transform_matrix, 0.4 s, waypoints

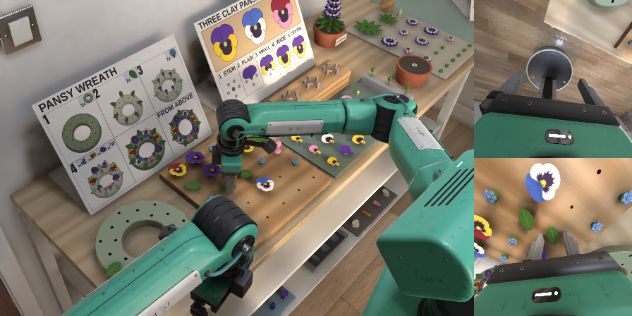R 573 -348 52, 0 1 -100, -56 83 0, 40. L 359 21 232, -1 0 -100, 0 -100 0, 110. Base. Camera 144 382 1019, 34 -60 -72, -85 -53 4
right matrix: -0.831 -0.556 0.003 0.573 -0.556 0.831 0.008 -0.348 -0.007 0.005 -1.000 0.052; gripper: 0.040
left matrix: 1.000 0.000 -0.008 0.359 0.000 -1.000 0.003 0.021 -0.008 -0.003 -1.000 0.232; gripper: 0.110
base: 0.000 0.000 0.000

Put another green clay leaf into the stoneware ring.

right matrix: -0.831 -0.556 0.002 0.573 -0.556 0.831 0.000 -0.348 -0.002 -0.001 -1.000 0.037; gripper: 0.000
